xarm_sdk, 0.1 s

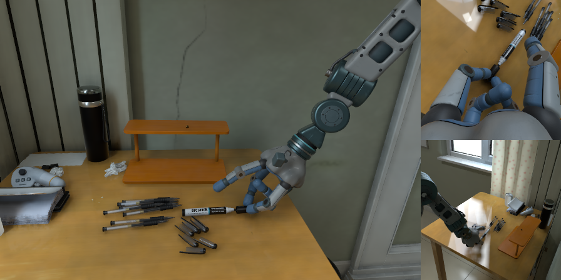R 589 176 23, 39 42 -82, 74 -68 0, 6, tips 0 -12 156, 93 0 158, 0 13 157, 24 0 99. Camera 316 686 422, 57 -72 -39, -78 -63 3
arm.set_servo_cartesian([589.1, 176.4, 22.7, 179.9, -35.4, 47.4])
arm.set_gripper_position(34)
arm.move_thumb(0.0, -12.4, 156.4)
arm.move_index(93.2, 0.0, 157.6)
arm.move_middle(0.0, 13.0, 157.0)
arm.move_ring(23.6, 0.0, 98.6)

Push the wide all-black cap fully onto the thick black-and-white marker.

arm.set_servo_cartesian([597.0, 185.0, 21.6, 180.0, -35.3, 47.5])
arm.set_gripper_position(0)
arm.move_thumb(0.0, -8.2, 154.4)
arm.move_index(93.1, 0.0, 157.6)
arm.move_middle(0.0, 7.1, 154.1)
arm.move_ring(23.5, 0.0, 98.6)
